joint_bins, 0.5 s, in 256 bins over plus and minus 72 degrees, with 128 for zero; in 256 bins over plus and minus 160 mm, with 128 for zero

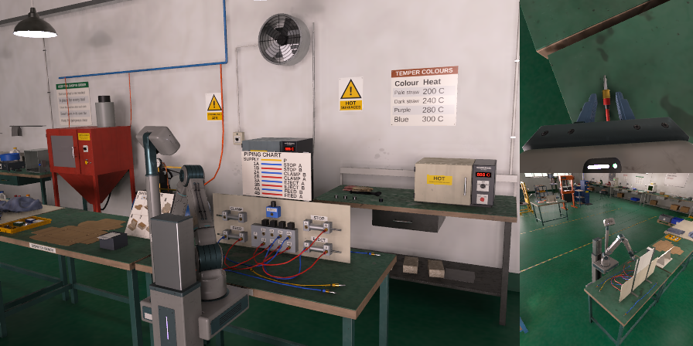R joints -50 29 12 122 -59 0 48, 312 468 842, 17 47 -86, 94 -35 0, 34. Torso joints 455. Base. Camera -1316 -1062 1625, 85 50 -16, 50 -87 -3

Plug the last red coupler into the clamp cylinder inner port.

124 129 123 128 129 126 128 80 128 128 128 128
